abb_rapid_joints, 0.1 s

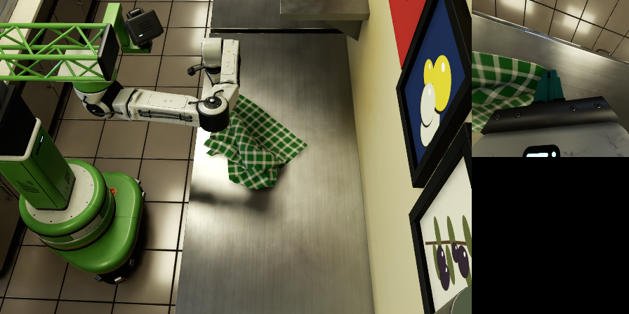R joints 16 91 -97 107 -91 83 -115, 661 260 921, 0 -1 -100, -45 89 0, 4. Torso joints 380. Camera 871 -967 2339, -7 54 -84, 100 6 -5
MoveAbsJ [15.7,91.3,-96.9,107.3,-90.7,83.4,-115.5], vmax, fine, tool0;
g_MoveTo 4.4;
Set_torso [380.3];

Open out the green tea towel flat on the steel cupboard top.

MoveAbsJ [15.7,91.3,-96.9,107.4,-90.7,83.4,-115.6], vmax, fine, tool0;
g_MoveTo 23.5;
